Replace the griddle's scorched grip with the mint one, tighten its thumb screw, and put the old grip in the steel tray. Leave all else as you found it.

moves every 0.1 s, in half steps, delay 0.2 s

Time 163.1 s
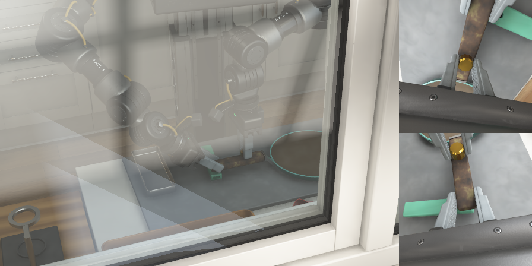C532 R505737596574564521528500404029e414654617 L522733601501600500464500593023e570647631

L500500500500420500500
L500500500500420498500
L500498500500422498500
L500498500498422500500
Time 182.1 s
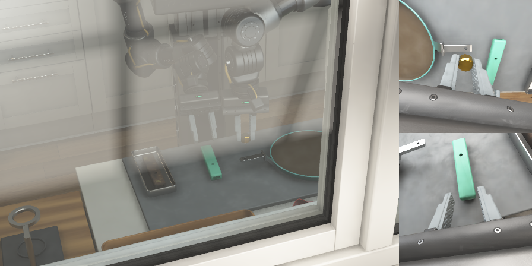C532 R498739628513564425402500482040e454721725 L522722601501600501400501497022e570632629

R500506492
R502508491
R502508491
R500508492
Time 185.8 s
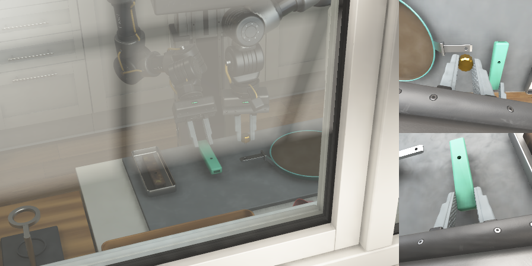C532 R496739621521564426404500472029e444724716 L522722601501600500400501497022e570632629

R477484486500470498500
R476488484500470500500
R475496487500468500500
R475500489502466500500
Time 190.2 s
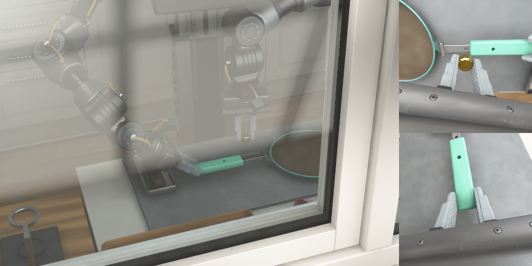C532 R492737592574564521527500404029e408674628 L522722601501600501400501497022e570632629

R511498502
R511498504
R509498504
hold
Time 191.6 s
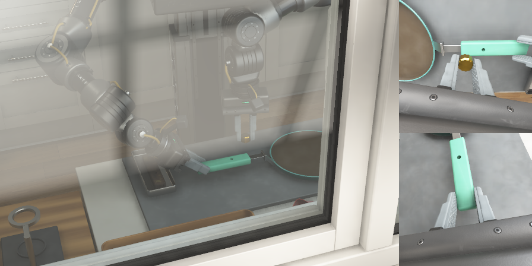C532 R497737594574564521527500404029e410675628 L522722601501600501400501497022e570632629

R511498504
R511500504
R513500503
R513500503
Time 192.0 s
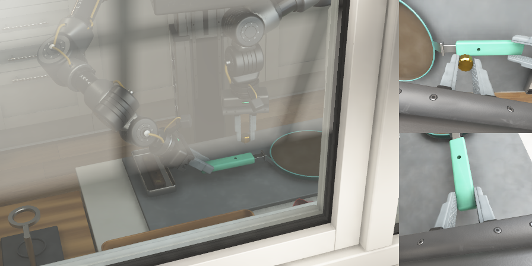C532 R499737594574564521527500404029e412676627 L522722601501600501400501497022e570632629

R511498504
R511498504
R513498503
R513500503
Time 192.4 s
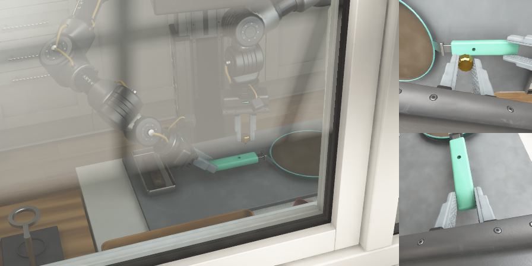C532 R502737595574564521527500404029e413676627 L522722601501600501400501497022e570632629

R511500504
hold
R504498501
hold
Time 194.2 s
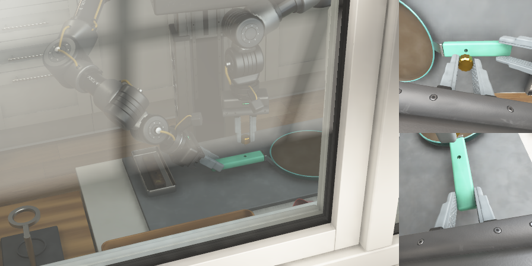C532 R505737596574564521527500404029e415677627 L522723601501600501400501497022e570633629

L500512500
L500510500
L500510500498500502500
L500510500
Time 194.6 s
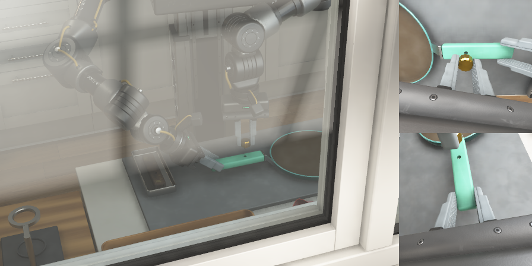C532 R505737596574564521527500404029e415677627 L522725600501600501400501497022e570635629

L500512502
L500512502
L498512502
L498510500
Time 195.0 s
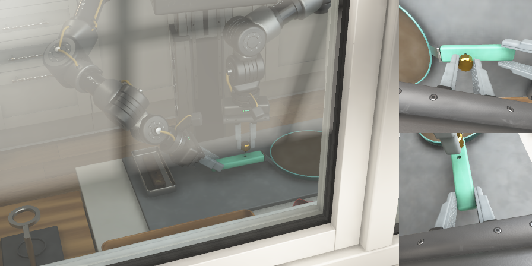C532 R505737596574564521527500404029e415677627 L522728600500600500400500497022e570636629

L500508500
L500506500
hold
hold
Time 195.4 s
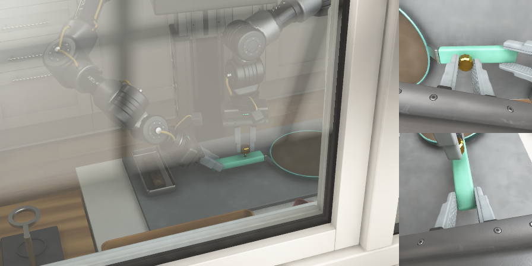C532 R505737596574564521527500404029e415677627 L522730601500600500400500497022e570638630

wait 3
L502500502
L502502502
L500504500
L500504500
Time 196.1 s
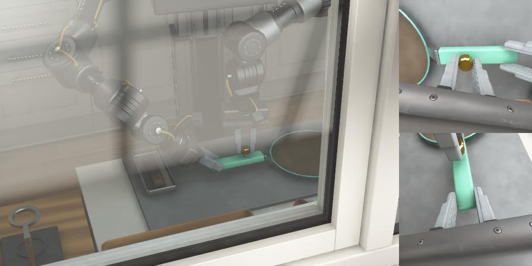C532 R505737596574564521527500404029e415677627 L522731601500600500400500497022e570638630

L500504502
L500504502
L500504500
hold
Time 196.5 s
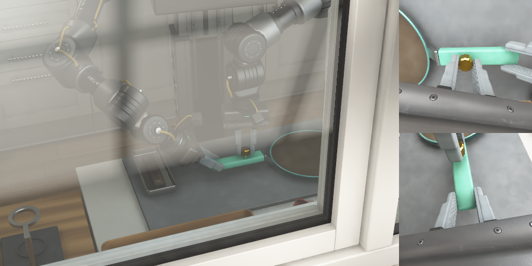C532 R505737596574564521527500404029e415677627 L522732601500600500400500497022e570639630

L500502500
hold
L500502502
L500502500
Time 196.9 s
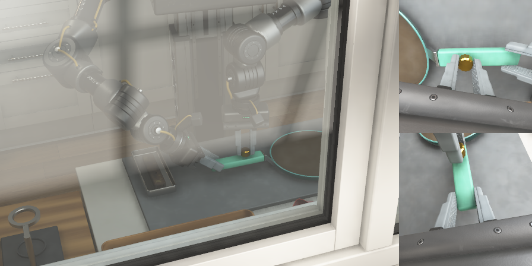C532 R505737596574564521527500404029e415677627 L522732601500600500400500497022e570639630

L500504500
hold
L500502500
L500498500
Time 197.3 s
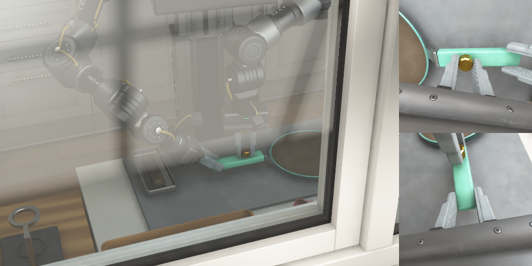C532 R505737596574564521527500404029e415677627 L522733601500600500400500498022e569640630

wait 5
L500500500500500500507
hold
hold
hold
L500498500
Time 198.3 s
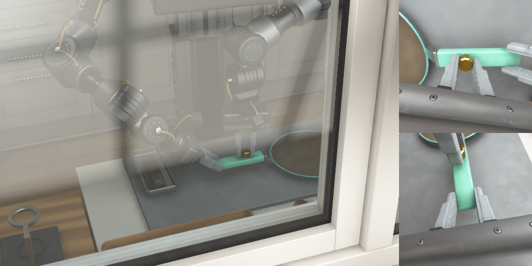C532 R505737596574564521527500404029e415677627 L522733601500600500400500497023e569640630

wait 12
L500498502498506500500
L500498502498516500500
L500498500500528500500
L500498500500532500500
L500498500500534500500
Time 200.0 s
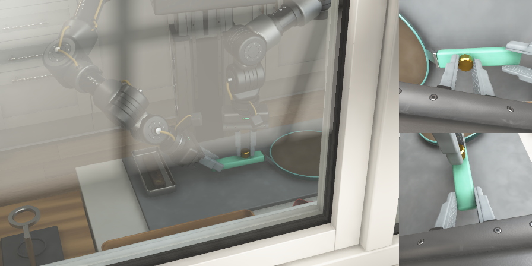C532 R505737596574564521527500404029e415677627 L522733601500600500400500502023e570640630

L500498500500534500500
L500498500500534500500
L500498500500532500500
L500498500500532500500
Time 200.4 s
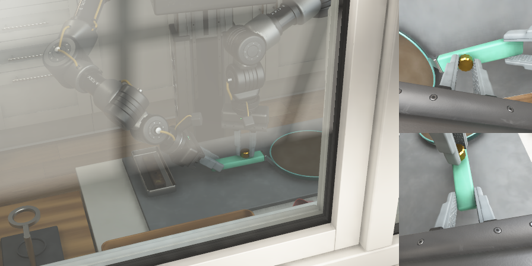C532 R505737596574564521527500404029e415677627 L522733601500600500403500525023e569638630

L500498502500532500500
L500498502500534500500
L500498502500534500500
L500498500500532500500
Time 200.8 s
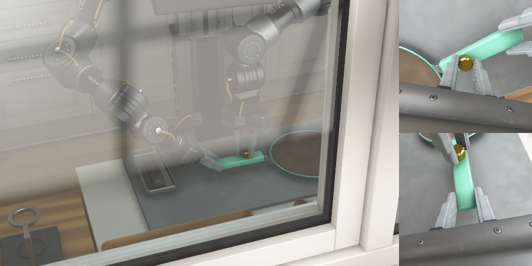C532 R505737596574564521527500404029e415677627 L522733601500600500411500546023e569637630

L500498500500532500500
L500498500500532500500
L500498500500534500500
L500498500500534500500
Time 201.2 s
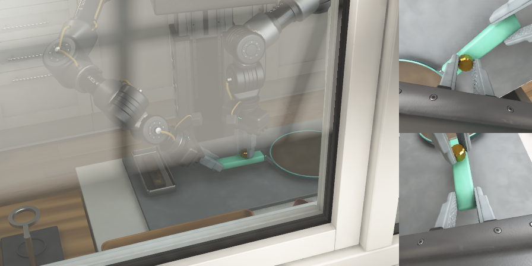C532 R505737596574564521527500404029e415677627 L522733601500600500425500566023e568636629

L500498500500532500500
L500498502500528500500
hold
hold
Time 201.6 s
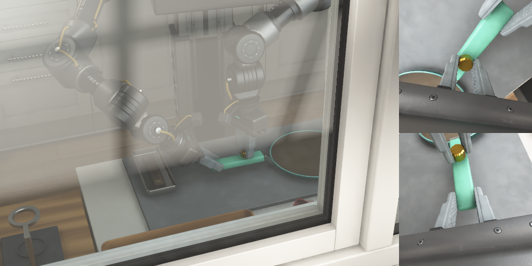C532 R505737596574564521527500404029e415677627 L522733601500600500442500581023e568634629

hold
L500498500500512500500
L500498500500542498500
L500498500500568498500
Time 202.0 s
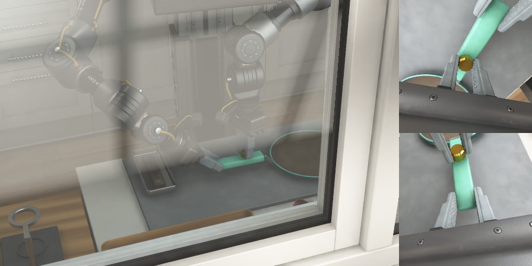C532 R505737596574564521527500404029e415677627 L522733601500600500448500585023e568634629

L500498500500582500500
L500498502500584500500
L500498502500582500500
L500498502500582500500
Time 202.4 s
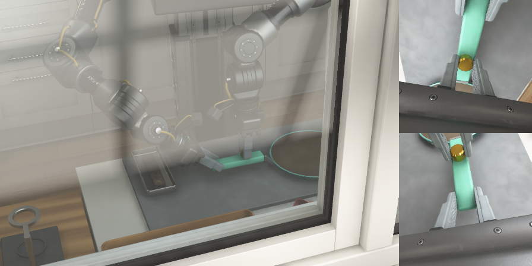C532 R505737596574564521527500404029e415677627 L522733601500600500493500600023e565630629

L502498502500582500500
L502498502500584500500
L502500500500584500500
L502500500500582500500
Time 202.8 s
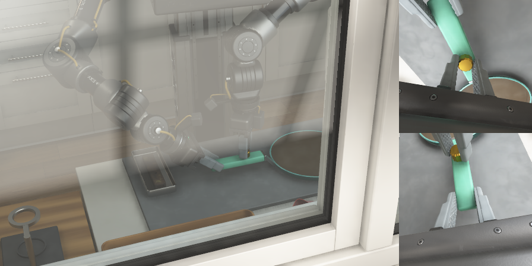C532 R505737596574564521527500404029e415677627 L522733601500600500542500591023e564627630

L500498502500582500500
L500498502500582500500
L500498502500582500500
L500498500500582500500
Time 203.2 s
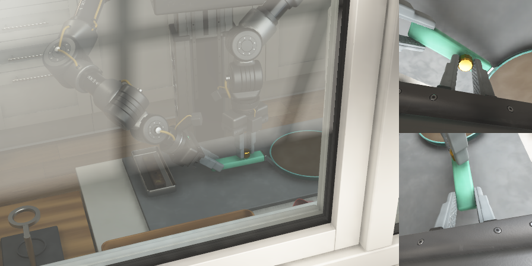C532 R505737596574564521527500404029e415677627 L522733601500600500585500553023e561624630

L500498500500584500500
L500498500500584500500
L502498500500584500500
L500498502500582500500
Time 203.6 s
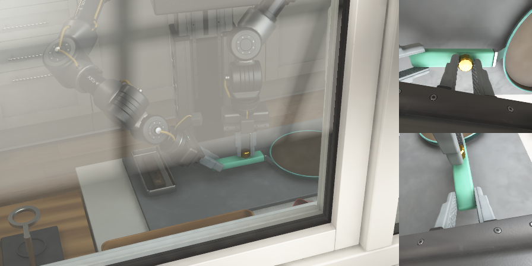C532 R505737596574564521527500404029e415677627 L522733601500600500600500498023e558620631

L500498502500582500500
L500498502500584500500
L502498502500582500500
L502498500500582500500
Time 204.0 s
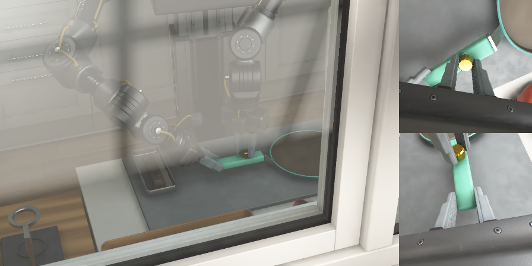C532 R505737596574564521527500404029e415677627 L522733601500600500582500443023e554617632

L502500500500582500500
L502500500500582500500
L502498500500584500500
L502498502500584500500
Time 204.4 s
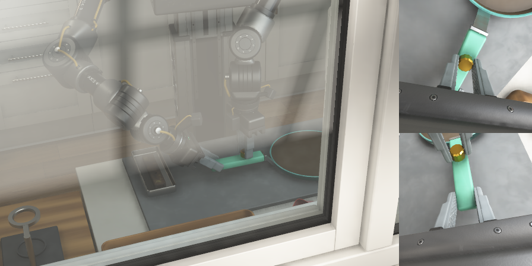C532 R505737596574564521527500404029e415677627 L522733601500600500538500407023e553616632

L502498502500582500500
L502498502500582500500
L500498500500582500500
L500498500500572500500
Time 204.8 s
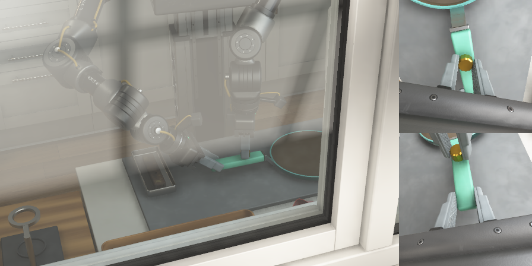C532 R505737596574564521527500404029e415677627 L522733601500600500480500402023e553616632

L500498500500542500500
hold
L500498502500502500500
hold
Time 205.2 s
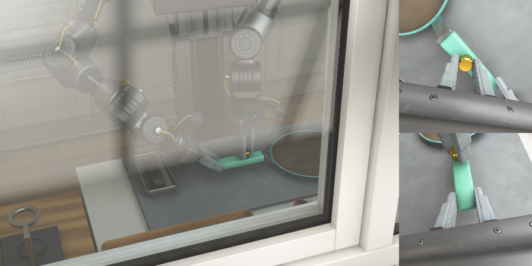C532 R505737596574564521527500404029e415677627 L522733601500600500438500421023e553616632

L500500500500500500515
L500500500500500500513
hold
hold
hold
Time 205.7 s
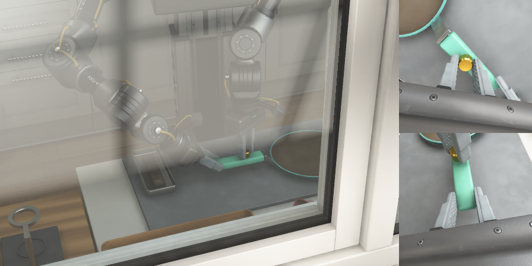C532 R505737596574564521527500404029e415677627 L522733601500600500438500422030e553616632

hold
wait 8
L500498500500490500500
L500498500500466500500
L500500502500444500500
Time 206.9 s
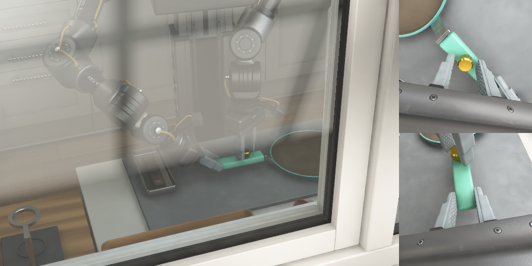C532 R505737596574564521527500404029e415677627 L522733601500600500438500422036e553616632

L500500502500436500500
L500500500500434500500
L500500500500434500500
L500500500500432500500
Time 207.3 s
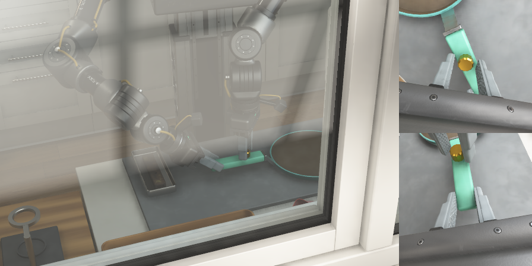C532 R505737596574564521527500404029e415677627 L522733601500600500471500404036e556618631

L500500500500434500500
L500500500500434500500
L500498500500434500500
L500498500500436500500
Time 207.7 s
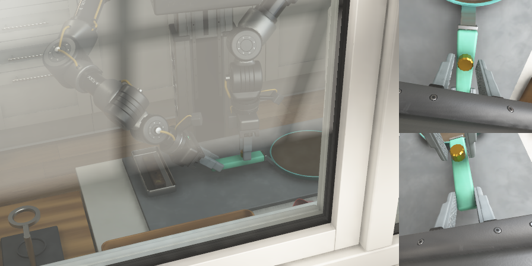C532 R505737596574564521527500404029e415677627 L522733601500600500518500402036e559621630

L500500502500434500500
L500500502500434498500
L498500500500434498500
L498500500500434500500
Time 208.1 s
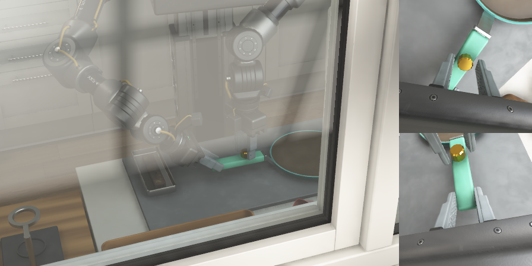C532 R505737596574564521527500404029e415677627 L522733601500600500560500420036e563625630

L500500500498434500500
L502500502500434500500
L500500502500434500500
L500500500500434500500
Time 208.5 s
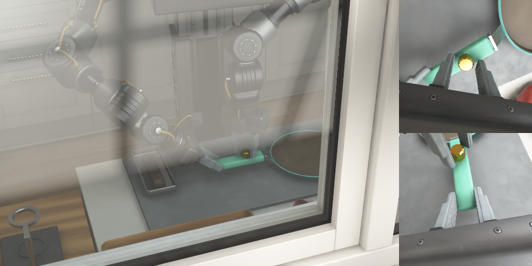C532 R505737596574564521527500404029e415677627 L522733601500600500589500455036e565629629

L500500500500436500500
L500498500500434500500
L500500502500434500500
L500500500500434500500
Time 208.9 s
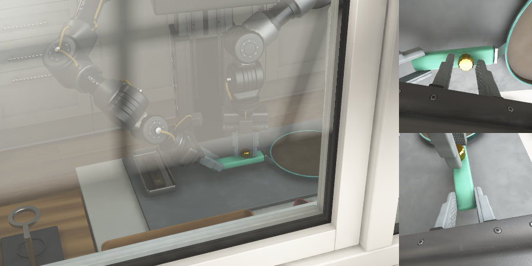C532 R505737596574564521527500404029e415677627 L522733601500600500600500500036e567633629

L500500500500436500500
L500500500500436500500
L500500500500434500500
L502500502500434500500
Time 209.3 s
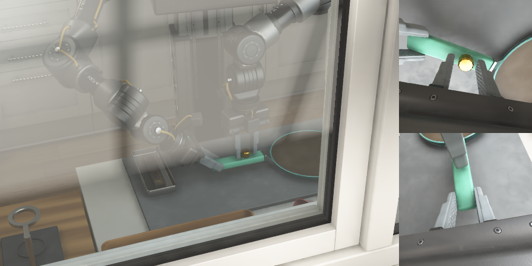C532 R505737596574564521527500404029e415677627 L522733601500600500589500545036e568637630

L500500502500444500500
L500500500500468500500
L498500500
hold
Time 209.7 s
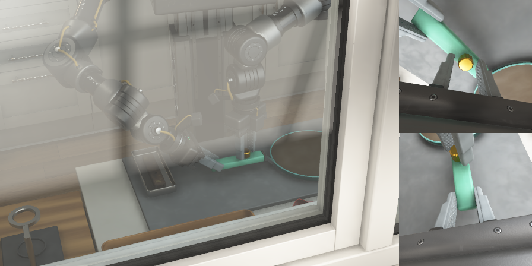C532 R505737596574564521527500404029e415677627 L522733601500600500564500577036e570640630

hold
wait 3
L500500502500500500497
hold
hold
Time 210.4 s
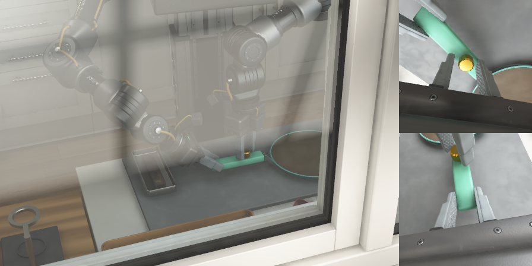C532 R505737596574564521527500404029e415677627 L522733601500600500562500578036e570641630

L500498500500500500497
L500498500500500500497
L500500500500500500497
L500500500500500500497
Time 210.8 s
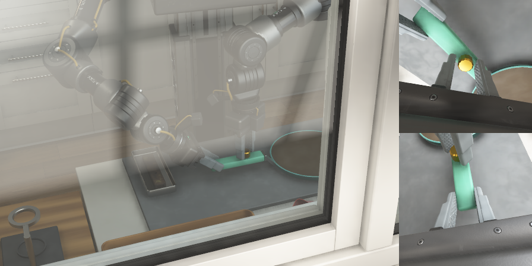C532 R505737596574564521527500404029e415677627 L522733601500600500562500578030e570641630

L500500500500500500497
L500500500500500500497
L500500502500500500497
L500500500500500500497
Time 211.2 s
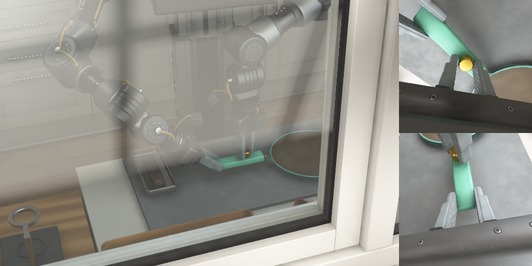C532 R505737596574564521527500404029e415677627 L522733601500600500562500578024e570641630

hold
L500500500498500500497
hold
L500500500500500500500
hold
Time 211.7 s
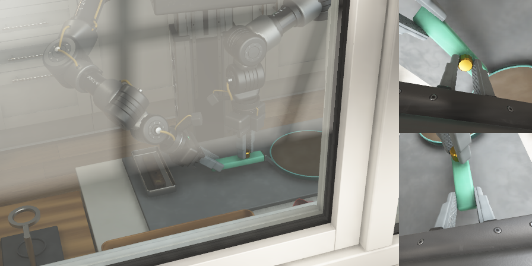C532 R505737596574564521527500404029e415677627 L522733601500600500562500578023e570641630

hold
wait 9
L500500500500512500500
L498500500500542500500
L498500500500570500500
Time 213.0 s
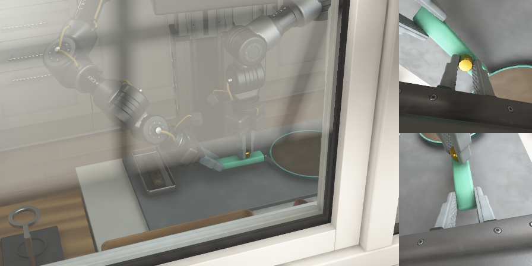C532 R505737596574564521527500404029e415677627 L522733601500600500563500578023e570641630

L498500500500584500500
L500500502500586500500
L500500502500586500500
L500500502500586500500
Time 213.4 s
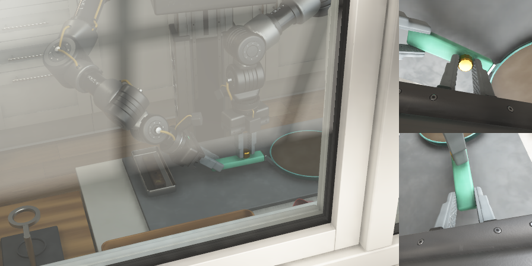C532 R505737596574564521527500404029e415677627 L522733601500600500591500541023e569638630

L498500502500586500500
L498500500500584500500
L500500500500584500500
L500498500500586500500
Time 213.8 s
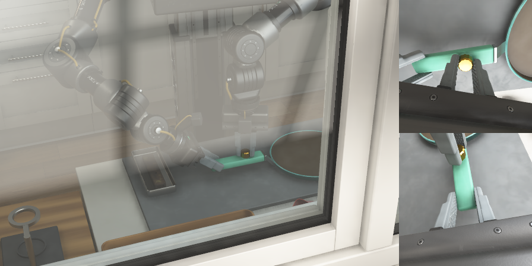C532 R505737596574564521527500404029e415677627 L522733601500600500598500481023e567634629

L500498500500586500500
L500500500500584500500
L500500500500586500500
L500500500500586500500
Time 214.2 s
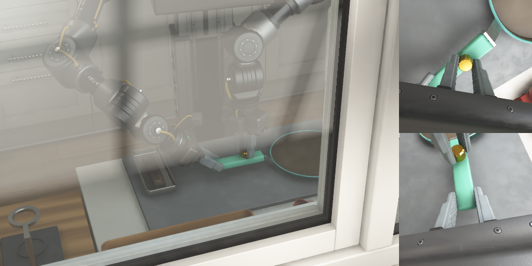C532 R505737596574564521527500404029e415677627 L522733601500600500571500430023e565630629

L500500500500586500500
L500500500500584500500
L500500500500584500500
L500500500500586500500
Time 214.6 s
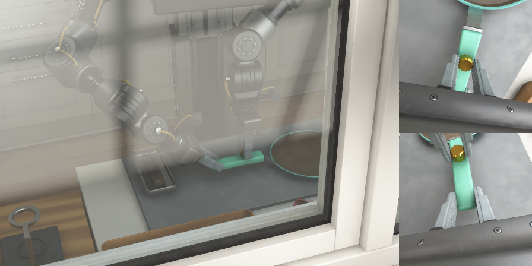C532 R505737596574564521527500404029e415677627 L522733601500600500519500402023e562625630

L500500500500586500500
L500500502500586500500
L500500502500572500500
L500498502500542500500
